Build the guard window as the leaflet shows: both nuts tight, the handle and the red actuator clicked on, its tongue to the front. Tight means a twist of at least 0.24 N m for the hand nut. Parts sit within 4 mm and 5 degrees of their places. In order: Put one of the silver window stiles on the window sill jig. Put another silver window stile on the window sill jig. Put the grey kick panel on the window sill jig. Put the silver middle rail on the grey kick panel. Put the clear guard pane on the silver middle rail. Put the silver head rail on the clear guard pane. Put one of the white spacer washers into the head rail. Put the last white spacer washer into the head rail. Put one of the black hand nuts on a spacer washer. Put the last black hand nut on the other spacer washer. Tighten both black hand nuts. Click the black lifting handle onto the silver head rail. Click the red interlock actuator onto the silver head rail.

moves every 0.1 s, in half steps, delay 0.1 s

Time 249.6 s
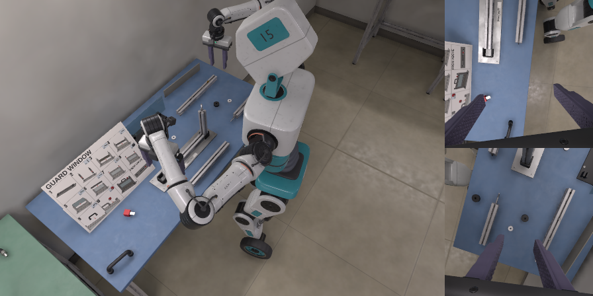C556 R497769555505600508409502541056e561703581 L445759401500600500593500462128e480718340

R559608498533512479500e448498487
R562606498536512479500e428516487
R562606498537512478500e411540487
R561606499537512480500e398548474
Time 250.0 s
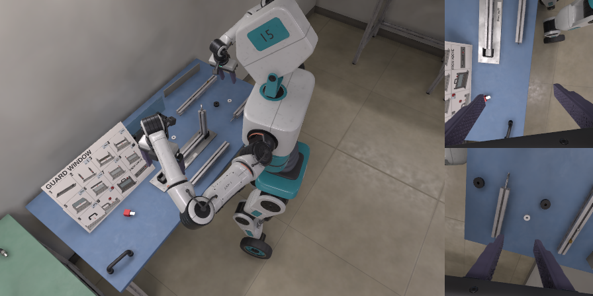C556 R511794554523592532413505550056e545706578 L445759401500600500593500462128e480718340

R559606498535510482500e397560464
R559602495533510485500e411588470
R554594495527508487500
R544580496520504492500
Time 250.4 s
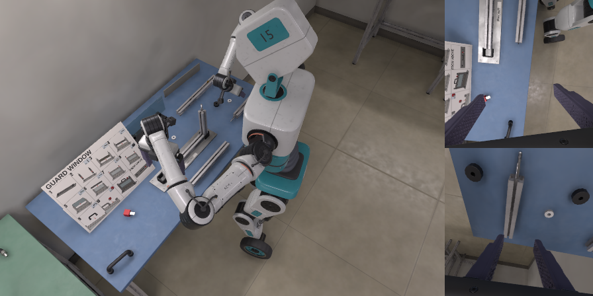C556 R524817554539576553418502557056e525724571 L445759401500600500593500462128e480718340

R524546496511502497500
hold
R501500499
hold
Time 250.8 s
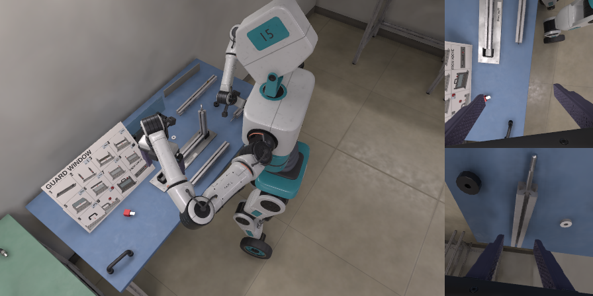C556 R529825553541570558419499559056e521729568 L445759401500600500593500462128e480718340

R501504501
R504528507499500499500e506522506 Le500502500
R508552511e513548513
R510560513e517562511
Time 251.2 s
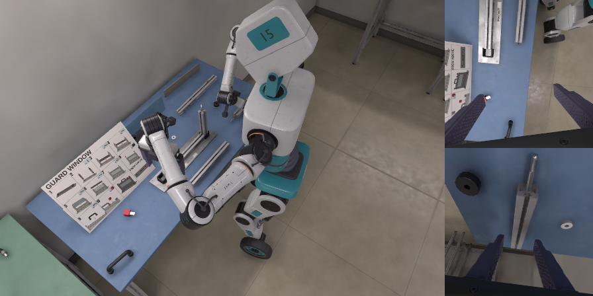C556 R530830554542571557419500559056e522735569 L445759401500600500593500462128e480719340

R508552511e521556513
R504530507499500501500e518534510
R501510501e507510504
hold
